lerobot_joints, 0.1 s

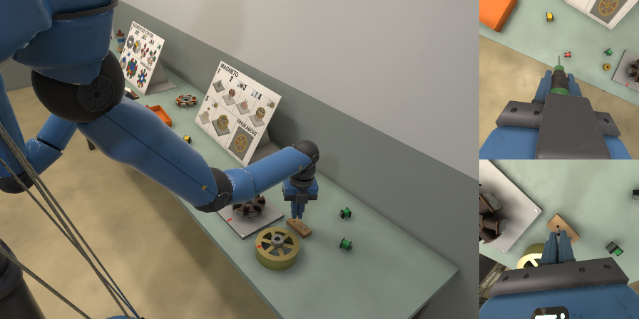R joints 10 27 61 0 -88 128, 588 -307 63, 0 0 -100, 66 -75 0, 8. L joints 6 -10 136 3 -95 -5, 448 242 242, 52 0 -85, 0 -100 0, 30. Torso joints 795. Base. Camera -134 -668 836, 63 51 -59, 64 -77 1
{"right_j1.pos": 10.1, "right_j2.pos": 27.3, "right_j3.pos": 61.0, "right_j4.pos": -0.1, "right_j5.pos": -88.1, "right_j6.pos": 128.4, "right_grip.pos": 8, "left_j1.pos": 6.0, "left_j2.pos": -9.9, "left_j3.pos": 136.0, "left_j4.pos": 3.3, "left_j5.pos": -94.6, "left_j6.pos": -4.8, "left_grip.pos": 32, "t1.pos": 794.6, "forward.pos": 0.0, "left.pos": 0.0, "turn_left.pos": 0.0}

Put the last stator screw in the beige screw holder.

{"right_j1.pos": 9.9, "right_j2.pos": 27.4, "right_j3.pos": 59.9, "right_j4.pos": -0.1, "right_j5.pos": -87.2, "right_j6.pos": 128.6, "right_grip.pos": 7, "left_j1.pos": 6.0, "left_j2.pos": -10.0, "left_j3.pos": 136.1, "left_j4.pos": 3.3, "left_j5.pos": -94.6, "left_j6.pos": -4.8, "left_grip.pos": 0, "t1.pos": 794.6, "forward.pos": 0.1, "left.pos": 0.1, "turn_left.pos": 0.0}
